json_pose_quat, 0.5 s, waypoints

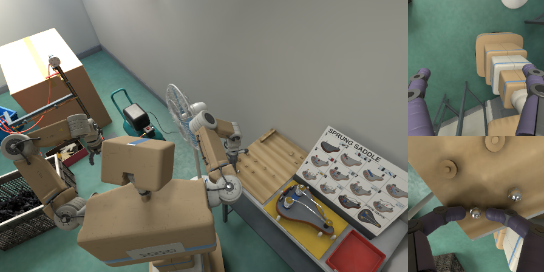R 357 -370 8, -1 0 -100, -100 -3 1, 24, tips 0 -21 130, 0 20 130. L 331 239 264, 0 0 -100, 0 -100 0, 126, tips 0 75 146, 0 -74 147. Base. Camera -374 -193 1203, 63 -3 -77, -13 -99 -7
{"right": {"position": [0.357, -0.370, 0.008], "rotation": [0.003, 0.719, -0.695, -0.004], "gripper": 0.024, "thumb": [0.000, -0.021, 0.130], "index": [0.000, 0.020, 0.130]}, "left": {"position": [0.331, 0.239, 0.264], "rotation": [0.001, -1.000, 0.000, 0.001], "gripper": 0.126, "thumb": [0.000, 0.075, 0.146], "index": [0.000, -0.074, 0.147]}, "base": [0.000, 0.000, 0.000]}

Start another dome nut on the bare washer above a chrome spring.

{"right": {"position": [0.357, -0.369, 0.007], "rotation": [0.002, 0.719, -0.695, -0.002], "gripper": 0.015, "thumb": [0.000, -0.016, 0.130], "index": [0.000, 0.016, 0.131]}}
